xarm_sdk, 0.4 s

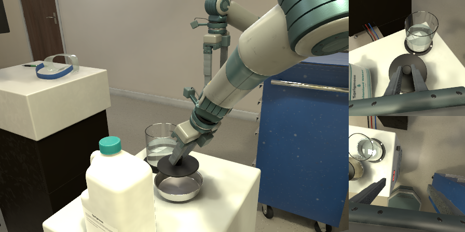R 673 51 268, 0 0 -100, 0 -100 0, 128. L 639 397 119, 52 -16 -84, -29 -96 0, 28. Camera 254 1038 566, 48 -79 -39, -86 -51 -3
right.set_servo_cartesian([673.4, 51.1, 268.4, 179.9, 0.1, 0.0])
right.set_gripper_position(850)
left.set_servo_cartesian([638.6, 396.6, 119.3, 179.8, -32.9, -16.9])
left.set_gripper_position(184)

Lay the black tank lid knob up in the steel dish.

right.set_servo_cartesian([672.9, 51.1, 268.9, 179.9, 0.0, 0.0])
left.set_servo_cartesian([635.4, 398.3, 96.8, 179.8, -32.9, -16.9])
left.set_gripper_position(120)
